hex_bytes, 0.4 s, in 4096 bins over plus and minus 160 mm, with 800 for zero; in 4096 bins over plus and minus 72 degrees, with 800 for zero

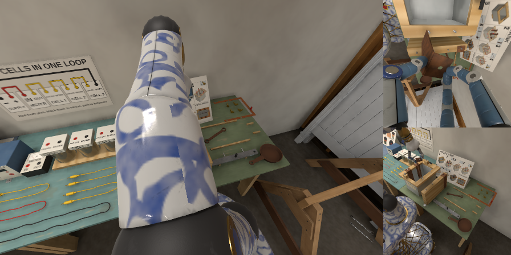R -37 343 412, 7 94 34, 19 -35 92, 25, tips 0 -48 146, 5 4 146, -5 4 146. Base. Camera 773, 0 74 67, 100 0 0

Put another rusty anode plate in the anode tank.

8EC74B7CA802688C01D88800800800800800800800800800800800800
